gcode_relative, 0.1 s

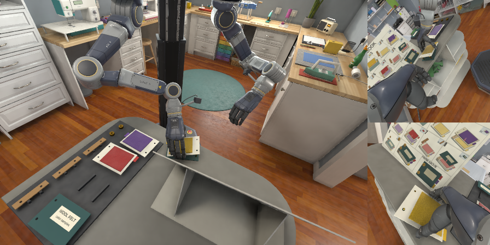R 464 -31 27, 8 24 -97, 96 -27 1, 96, tips 15 -9 124, 21 104 125, 4 104 125, -13 103 121, -28 98 106. L 404 231 104, 0 0 -100, -37 93 0, 41, tips 15 -19 124, 21 -75 125, 4 -74 125, -12 -75 121, -28 -76 109. Base. Camera 901 -167 597, -70 20 -69, 21 97 7

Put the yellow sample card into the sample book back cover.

T1 G91 G1 X-0.1 Y0.1 Z1.8 A-0.2 B0.3 C0.0 S82.7
T2 G91 G1 X0.0 Y0.0 Z0.0 A0.0 B0.0 C0.0 S40.1
